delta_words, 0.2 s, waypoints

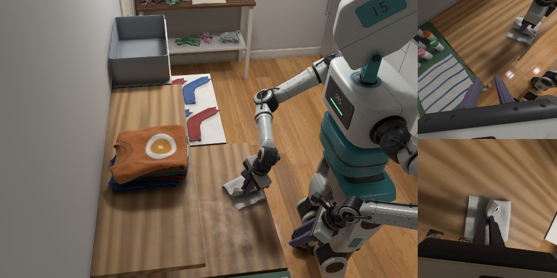R 152 1201 1052, -24 95 21, -42 -30 86, 9. L 293 1094 747, -45 87 22, 45 0 89, 40. Base. Camera 2006, 0 66 75, 100 0 0

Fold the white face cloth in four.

R right 2 down 4 near 4 tipaway 1 close 3 L right 0
